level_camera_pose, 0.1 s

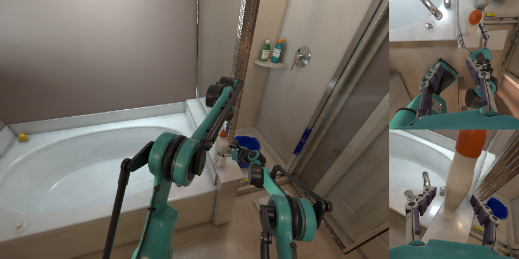R 179 779 748, -46 50 73, 85 0 53, 87. L 127 572 647, 0 100 0, 90 0 43, 60. Camera 1597, 0 64 77, 100 0 0
R545695437454550573585500553087 L532643412500600500590500543060

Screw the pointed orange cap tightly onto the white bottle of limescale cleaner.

R552687426454550573585500553087
